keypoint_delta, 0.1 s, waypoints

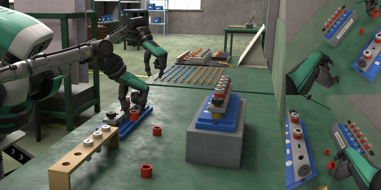R -26 316 978, -1 100 0, 92 1 38, 11, tips 15 29 124, 16 66 125, 6 44 63, -10 42 57, -22 42 51. L 48 275 1345, 0 100 0, -78 0 62, 22, tips 15 -21 124, 15 -73 125, 7 -43 74, -10 -40 66, -21 -39 60. Base. Camera 410, 0 26 97, 100 0 0

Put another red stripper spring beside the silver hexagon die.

R454482574506500504487501497t501515495i502485495r500500500l500500500 L501499500494500503502501498t500500500i500500500m500500500r500500500l499499499 B501500500
